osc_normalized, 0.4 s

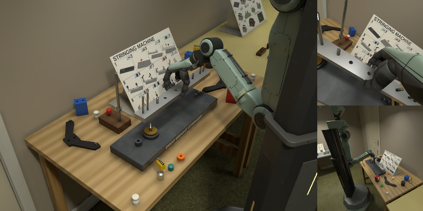R 448 182 145, -4 9 -100, 84 55 2, 50, tips 21 20 149, 32 88 150, 8 88 150, -13 52 67. Base. Camera -610 602 895, 77 -25 -59, -30 -95 1

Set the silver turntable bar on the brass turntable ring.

[-0.130, 0.311, -0.009, -0.005, 0.000, 0.005, 0.40, 0.000, 0.000, 0.000, 0.000, 0.000, 0.000, 0.000, 0.000, 0.000, 0.000, 0.000, 0.000, 0.000, 0.000, 0.000]
